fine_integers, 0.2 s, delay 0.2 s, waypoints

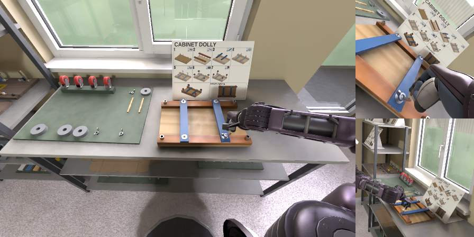R 411 -311 88, 0 0 -100, 97 -26 0, 0, tips 19 38 68, 14 40 105, 5 37 63, -8 34 56, -19 33 50. Base. Head -15 49. Camera 125 -23 555, 63 -17 -75, -26 -97 0
41073,-31125,8793,24925,19119,-33,0,1870,3779,6802,1441,4029,10462,524,3684,6270,-848,3356,5561,-1914,3255,5018,0,0,0,-2614,8539

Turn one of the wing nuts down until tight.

40438,-31653,7344,24866,19097,-71,0,1797,3702,6736,1467,4110,10520,526,3682,6259,-826,3343,5561,-1901,3235,5059,-4,12,0,-2593,8542
